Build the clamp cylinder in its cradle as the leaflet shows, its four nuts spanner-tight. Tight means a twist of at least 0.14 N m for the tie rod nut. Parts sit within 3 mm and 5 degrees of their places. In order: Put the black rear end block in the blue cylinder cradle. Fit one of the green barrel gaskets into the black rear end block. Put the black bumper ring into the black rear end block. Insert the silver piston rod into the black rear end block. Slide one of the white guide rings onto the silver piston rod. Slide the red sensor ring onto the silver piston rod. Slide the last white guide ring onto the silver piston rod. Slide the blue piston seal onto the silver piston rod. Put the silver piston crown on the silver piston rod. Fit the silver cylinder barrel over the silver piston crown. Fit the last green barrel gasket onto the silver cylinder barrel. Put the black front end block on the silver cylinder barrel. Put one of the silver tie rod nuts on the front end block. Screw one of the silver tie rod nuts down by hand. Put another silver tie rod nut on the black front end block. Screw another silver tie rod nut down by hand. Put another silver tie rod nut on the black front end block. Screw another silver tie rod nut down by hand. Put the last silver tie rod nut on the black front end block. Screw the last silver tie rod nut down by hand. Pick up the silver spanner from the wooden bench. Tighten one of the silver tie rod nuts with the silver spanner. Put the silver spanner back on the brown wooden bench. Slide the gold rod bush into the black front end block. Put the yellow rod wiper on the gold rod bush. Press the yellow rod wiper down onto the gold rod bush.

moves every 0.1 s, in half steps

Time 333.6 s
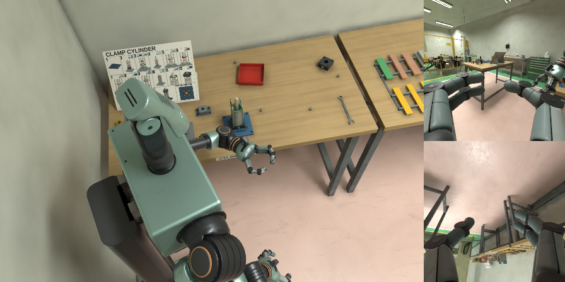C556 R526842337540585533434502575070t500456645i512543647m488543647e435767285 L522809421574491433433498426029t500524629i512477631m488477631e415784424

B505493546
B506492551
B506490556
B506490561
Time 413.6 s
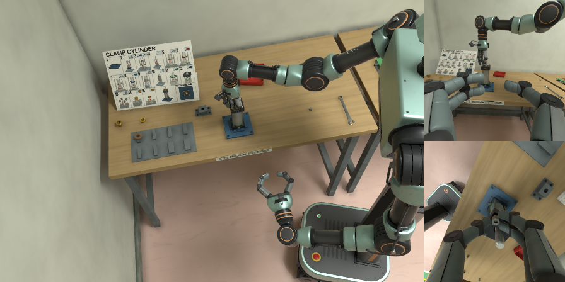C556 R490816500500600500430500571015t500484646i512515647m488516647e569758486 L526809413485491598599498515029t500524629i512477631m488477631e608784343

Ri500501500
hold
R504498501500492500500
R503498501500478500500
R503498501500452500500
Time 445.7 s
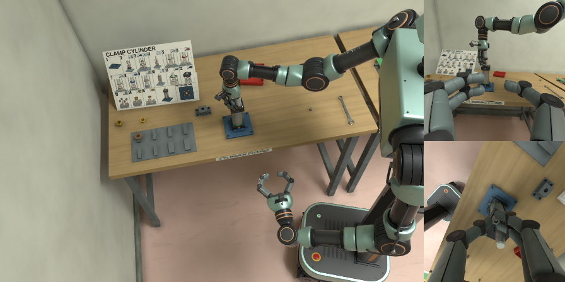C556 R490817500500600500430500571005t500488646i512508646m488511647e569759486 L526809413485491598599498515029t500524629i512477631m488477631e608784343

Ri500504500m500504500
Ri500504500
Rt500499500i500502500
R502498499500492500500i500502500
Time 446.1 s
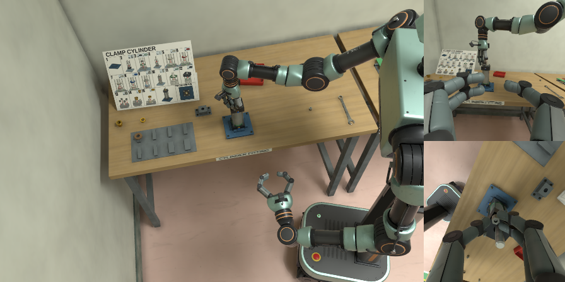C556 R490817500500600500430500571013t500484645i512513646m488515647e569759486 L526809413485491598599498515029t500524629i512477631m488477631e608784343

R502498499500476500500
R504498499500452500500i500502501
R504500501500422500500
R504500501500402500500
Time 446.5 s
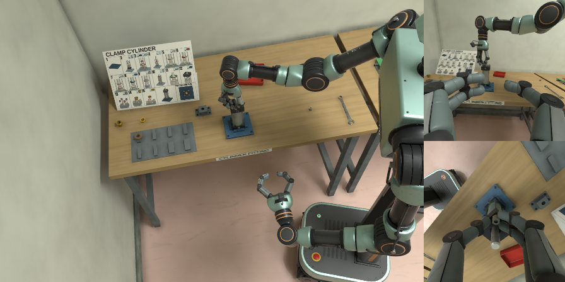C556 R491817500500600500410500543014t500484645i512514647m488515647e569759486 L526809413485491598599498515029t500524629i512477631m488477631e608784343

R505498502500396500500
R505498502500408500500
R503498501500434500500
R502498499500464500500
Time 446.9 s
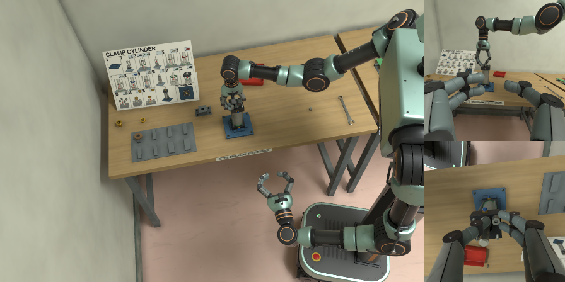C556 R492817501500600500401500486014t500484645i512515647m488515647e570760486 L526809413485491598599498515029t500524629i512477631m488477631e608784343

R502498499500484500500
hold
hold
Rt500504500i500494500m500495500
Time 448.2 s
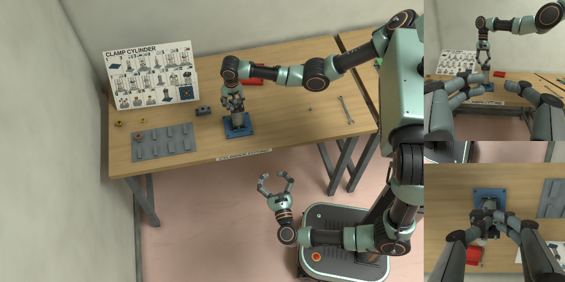C556 R492817501500600500403500477003t500489645i512506646m488510646e570759486 L526809413485491598599498515029t500524629i512477631m488477631e608784343

R502496499500548500500
R502496499500578500500t500506497
R502496499500600500500
R502496499501604502500
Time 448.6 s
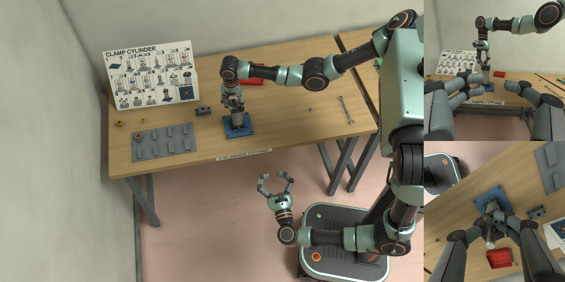C556 R491817500501600500407501536002t500489645i512507646m488510647e569759486 L526809413485491598599498515029t500524629i512477631m488477631e608784343

R502496499501590502500t500507497i500496498m500493497
R502496499500566500500t500508496i500495498m500492497
R503496501500538500500t500504499i500498499m500496499
R503496501500516500500t500499500i500501500m500501500
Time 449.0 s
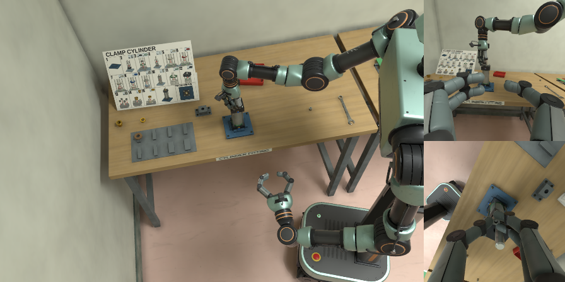C556 R490817500501600500428500570002t500489645i512506646m488510647e569759486 L526809413485491598599498515029t500524629i512477631m488477631e608784343

Rt500498500i500502500m500502500
Rt500497500i500503500m500503500
Rt500497500i500504500m500504500
Rt500497500i500504500m500504500
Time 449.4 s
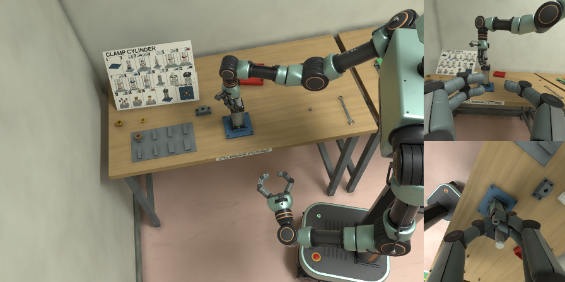C556 R490817500501600500429500571009t500485646i512510646m488513647e569758486 L526809413485491598599498515029t500524629i512477631m488477631e608784343

Rt500499500i500504500
Ri500503500
R504498499500492500500
R504498499500478500500i500502500
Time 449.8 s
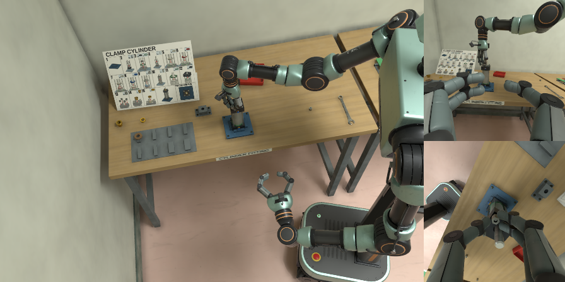C556 R491817500501600500427500568013t500485646i512513646m488516647e569758486 L526809413485491598599498515029t500524629i512477631m488477631e608784343

R504498499498452501500t500499500
R503500501498422501500
R503500501501402502500m500499500
R503498501501394502500
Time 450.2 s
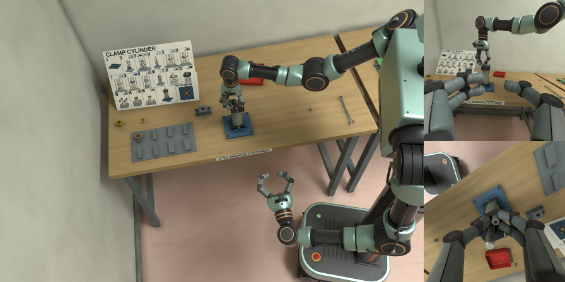C556 R491817500500600500404500526014t500484646i512514646m488516647e569759486 L526809413485491598599498515029t500524629i512477631m488477631e608784343

R504496501500408500500
R503496501500436500500
R503498501500462500500
hold
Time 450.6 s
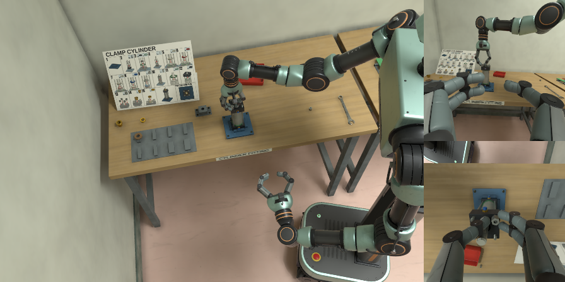C556 R492817501500600500403500475014t500484646i512514646m488515647e570759486 L526809413485491598599498515029t500524629i512477631m488477631e608784343

hold
hold
Rt500505500i500496501m500494500
hold
Rt500505500i500495500m500494500
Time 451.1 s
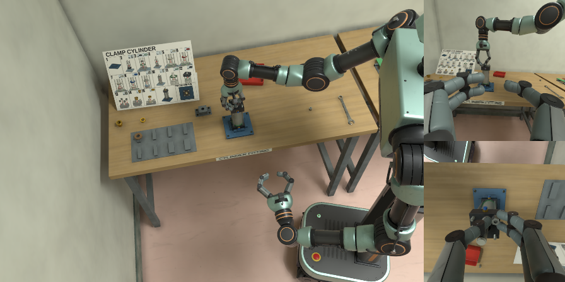C556 R492817501500600500403500475008t500487646i512512647m488511647e570759486 L526809413485491598599498515029t500524629i512477631m488477631e608784343

Rt500501500i500494500m500494500
R502498499500508500500i500494499m500499499
R502498499500522500500t500502500i500497500m500497499
R504498499500548500500t500506498i500499499m500496498
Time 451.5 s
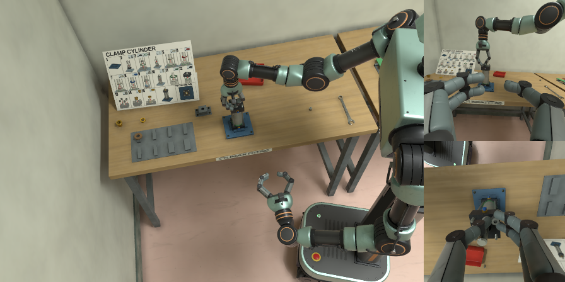C556 R492817501500600500401500486005t500487646i512507647m488510647e569759486 L526809413485491598599498515029t500524629i512477631m488477631e608784343

R504498499500580500500t500509496i500498498m500493497
R501498497500598500500
R501496497500606500500i500496498m500492497
R499496498501592502500t500508497i500495498m500492497
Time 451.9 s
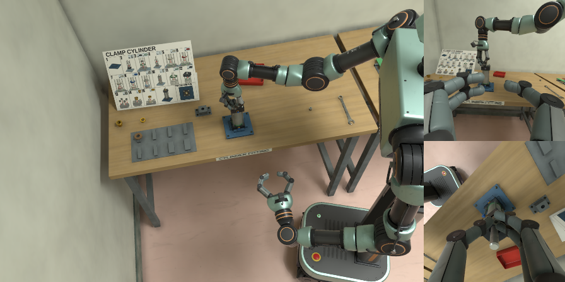C556 R491817500501600500415501552002t500489645i512508646m488509647e569759486 L526809413485491598599498515029t500524629i512477631m488477631e608784343

R500498500501566502500t500509497m500491497
R502498499500538500500t500504498i500498499m500496498
Rt500500499i500501500m500501500
R503498501500504500500t500498500i500502500m500502500
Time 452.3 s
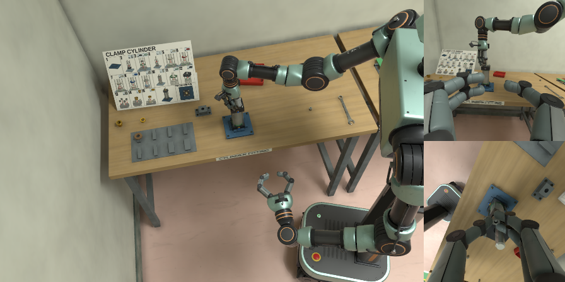C556 R490817500500600500430500571004t500488645i512507646m488510647e569758486 L526809413485491598599498515029t500524629i512477631m488477631e608784343

Rt500497500i500504500m500503500
Rt500497500i500505500m500504500
Rt500497500i500505500m500504500
Rt500498500i500504500m500504500
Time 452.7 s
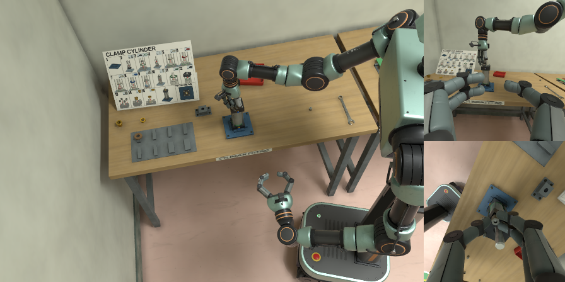C556 R490817500500600500430500571011t500485645i512512646m488513647e569758486 L526809413485491598599498515029t500524629i512477631m488477631e608784343

Rm500502500
R504498499500490500500i500502501
R504498499500476500500
R504498499500452500500
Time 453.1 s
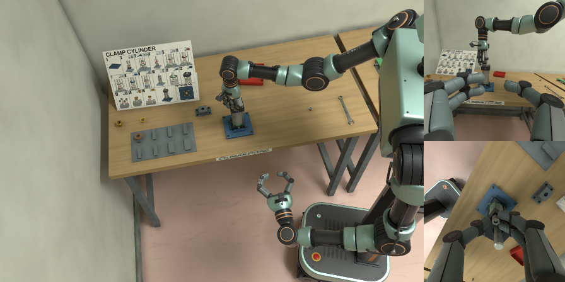C556 R491817500500600500422500563014t500484646i512515647m488515647e569759486 L526809413485491598599498515029t500524629i512477631m488477631e608784343

R503496501500422500500
R503496503500400500500
R503496503500396500500
R503498501500408500500
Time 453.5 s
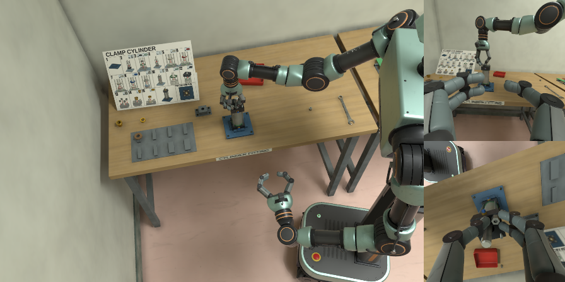C556 R492817500500600500400500498014t500484646i512515647m488515647e569759486 L526809413485491598599498515029t500524629i512477631m488477631e608784343

R503498501500436500500
R502498499500464500500
R504496499500484500500
hold
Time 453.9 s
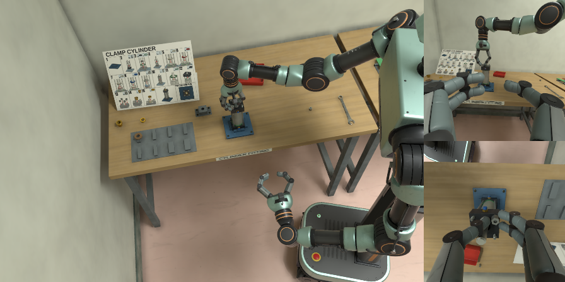C556 R492817501500600500403501475014t500484646i512515647m488515647e569759486 L526809413485491598599498515029t500524629i512477631m488477631e608784343

hold
Rt500505500i500495500m500494500
hold
Rt500505500i500494500m500494500
Rt500501500i500494500m500493500
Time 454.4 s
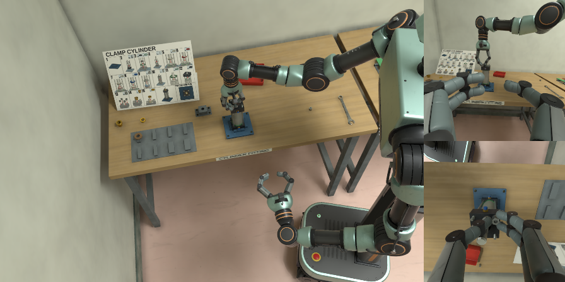C556 R492817501501600500403501474006t500488646i512510647m488511647e569759486 L526809413485491598599498515029t500524629i512477631m488477631e608784343

R502498499500508500500i500494500m500499499
R500498500500524500500t500503499i500499499m500497498
R502498499500550500500t500507497i500498498m500495497
R502498499501578502500t500509496m500494497
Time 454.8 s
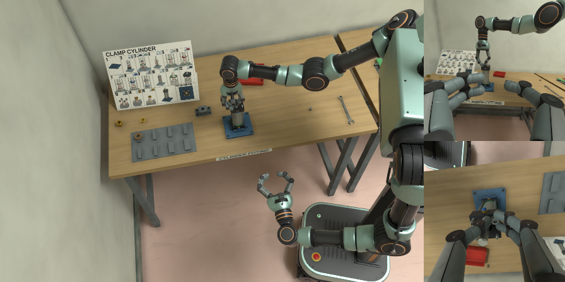C556 R492817500501600500400501493004t500487646i512507646m488510647e569759486 L526809413485491598599498515029t500524629i512477631m488477631e608784343

R502498499501598502500t500508497i500498499m500494498
R502496499500606500500
R500496500498590501500t500507497i500497499
R500498500500566500500t500508497i500496498m500493497
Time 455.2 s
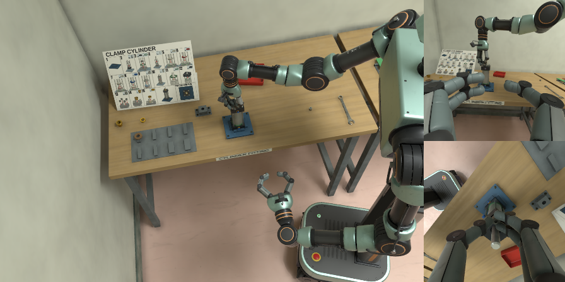C556 R491817500501600500418501558003t500489645i512507646m488509647e569758486 L526809413485491598599498515029t500524629i512477631m488477631e608784343

R502498499501538502500t500507497
R502496499501516502500t500508497
Rt500507497i500498499m500494498
Rm500495498
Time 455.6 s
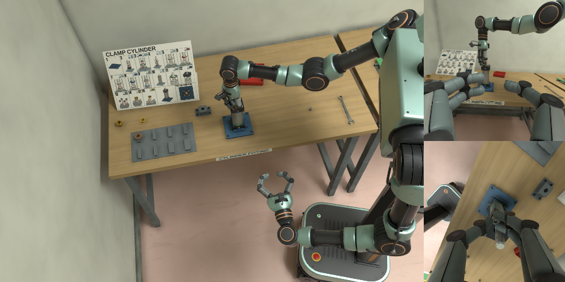C556 R490817500500600500430500571002t500489645i512506646m488509647e569759486 L526809413485491598599498515029t500524629i512477631m488477631e608784343

hold
Rt500503499i500499500m500497499
Rt500500501i500499500m500499500
Rt500498500i500501500m500501500
Rt500497500i500503500m500503500
Rt500497499i500505500m500504500
Rt500497500m500504500
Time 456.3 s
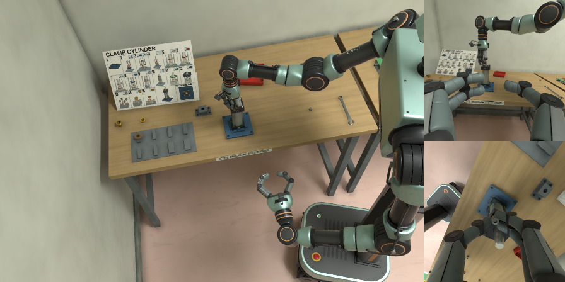C556 R490816500500600500430500571009t500485646i512510646m488512647e569759486 L526809413485491598599498515029t500524629i512477631m488477631e608784343

Rt500499500
Ri500503500
hold
Ri500503501
R504500501500492500500
R506500500500476500500t500499500
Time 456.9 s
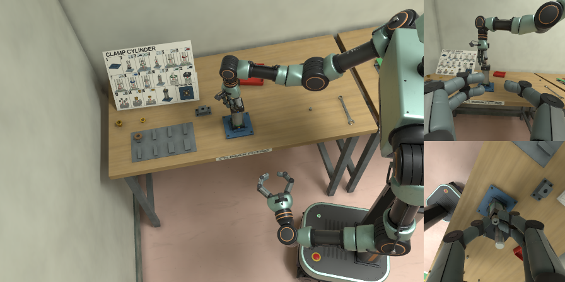C556 R490817500500600500428500570013t500484646i512514647m488514647e569759486 L526809413485491598599498515029t500524629i512477631m488477631e608784343

R504498501500452500500i500501500
R504496501500422500500
R503496503500404500500
R505498502500394500500
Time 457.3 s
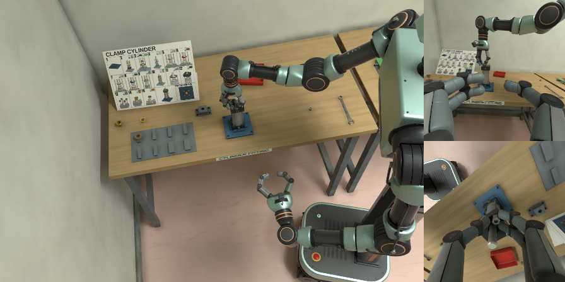C556 R491817500500600500404500526014t500484646i512515647m488514647e570759486 L526809413485491598599498515029t500524629i512477631m488477631e608784343

R503498503500408500500
R503500501500432500500
R501498502500462500500
R502498499500484500500
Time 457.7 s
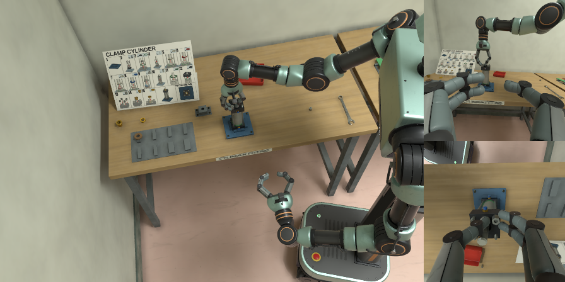C556 R492817501500600500403500476014t500484646i512515647m488514647e570759486 L526809413485491598599498515029t500524629i512477631m488477631e608784343

hold
hold
Rt500506500i500495500m500494500
hold
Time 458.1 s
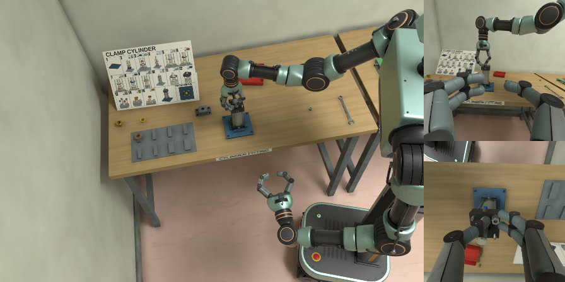C556 R492817501500600500403500474010t500486646i512513647m488512647e570759486 L526809413485491598599498515029t500524629i512477631m488477631e608784343

Rt500506500i500495500m500494500
Rt500501500i500495500m500493500
Ri500495500m500498499
Ri500494500
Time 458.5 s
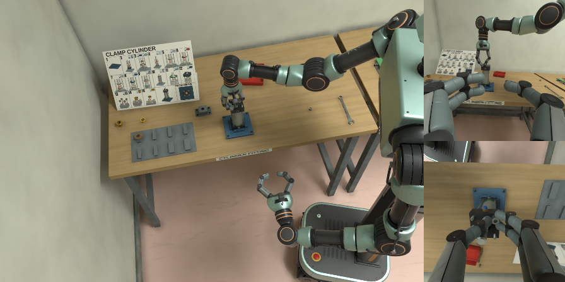C556 R492817501500600500403500474005t500487646i512508647m488509648e570759486 L526809413485491598599498515029t500524629i512477631m488477631e608784343

R502498499500508500500t500505498i500499499m500495498
R504498499500518500500t500509496i500498498m500492497
R504498499500528500500i500498498
R504498499500536500500i500497498
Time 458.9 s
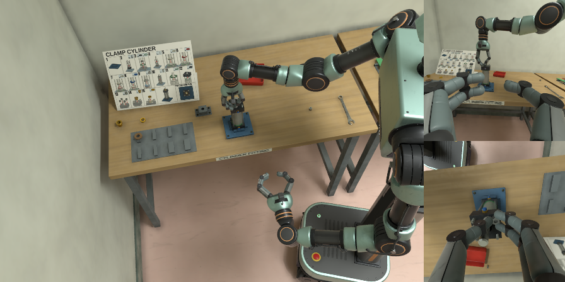C556 R492817501500600500401500489002t500489645i512508646m488509647e570759486 L526809413485491598599498515029t500524629i512477631m488477631e608784343

R502496499500542500500
R502496499500542500500
R502496499500544500500
R502498499501544502500
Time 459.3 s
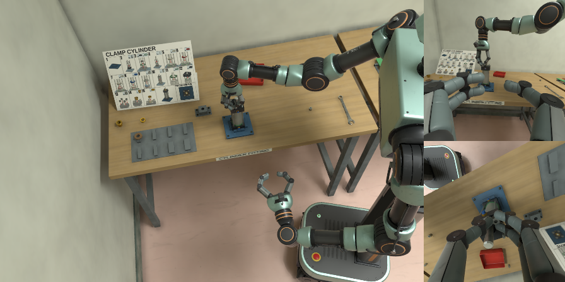C556 R492817500501600500401501517002t500489645i512508646m488509647e569759486 L526809413485491598599498515029t500524629i512477631m488477631e608784343

R502498499501542502500
R502496499500542500500
R502498499500542500500
R502498499500542500500
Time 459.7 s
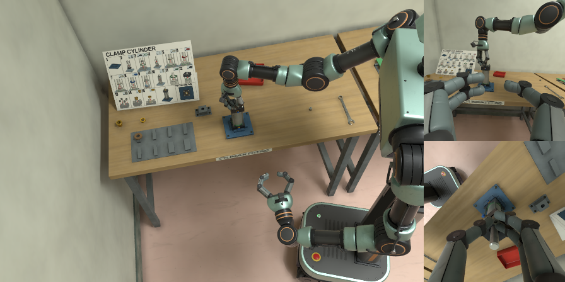C556 R491817500500600500413500549002t500489645i512508646m488508647e569759486 L526809413485491598599498515029t500524629i512477631m488477631e608784343

R502496499500544500500
R502496499500544500500
R502496499500532500500t500504499i500499500m500496499
R503496501500516500500t500501500i500499500m500499500
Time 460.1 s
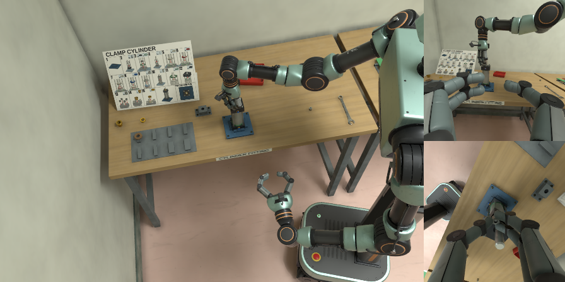C556 R490817500501600500428500570002t500489646i512508646m488508647e569758486 L526809413485491598599498515029t500524629i512477631m488477631e608784343

Rt500499500i500502500m500501500
R504498501t500497500i500503500m500503500
Rt500496499i500505499m500504499
Rt500496499i500506500m500507499
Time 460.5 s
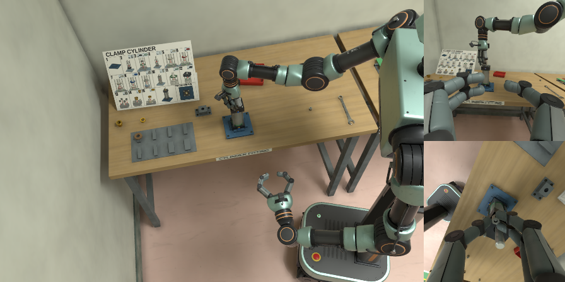C556 R490817500500600500430500571008t500486646i512510646m488511648e569758486 L526809413485491598599498515029t500524629i512477631m488477631e608784343

Rt500498499i500506500m500505499
Rt500499500i500504501m500503500
R502498499500492500500i500501501
R502498499500476500500
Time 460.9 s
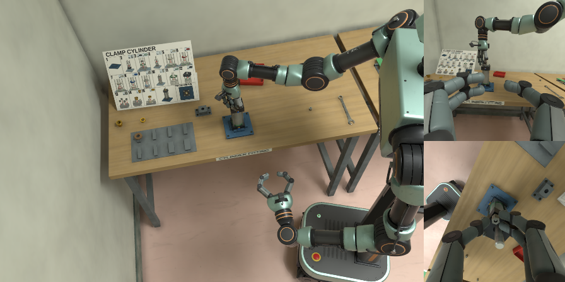C556 R491817500501600500427500568015t500484645i512516647m488516647e569758486 L526809413485491598599498515029t500524629i512477631m488477631e608784343

R503498501499452503500
R504498501498422501500m500499500
R504498501500402500500
R503496501500396500500
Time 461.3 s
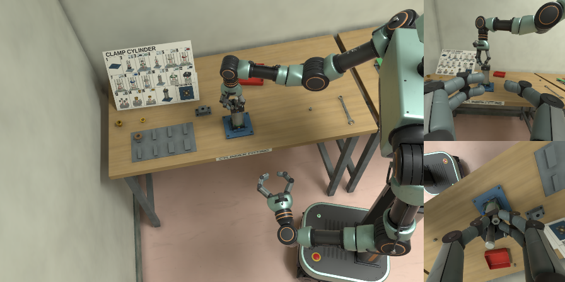C556 R491817500500600500401500516015t500484645i512515647m488515647e569759486 L526809413485491598599498515029t500524629i512477631m488477631e608784343

R503496501500410500500
R503496501500436500500
R503498501500464500500
R503500501500484500500
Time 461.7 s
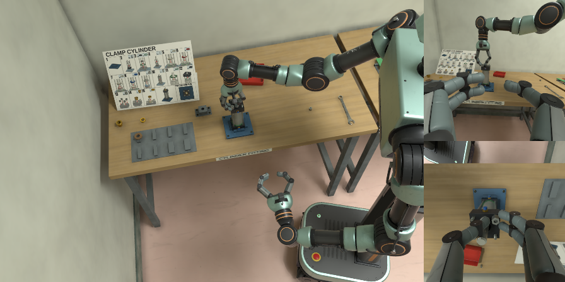C556 R492817501501600500403501476015t500484645i512515647m488515647e569759486 L526809413485491598599498515029t500524629i512477631m488477631e608784343

hold
hold
Rt500505500i500494500m500494500
hold
Rt500505500i500494500m500494500
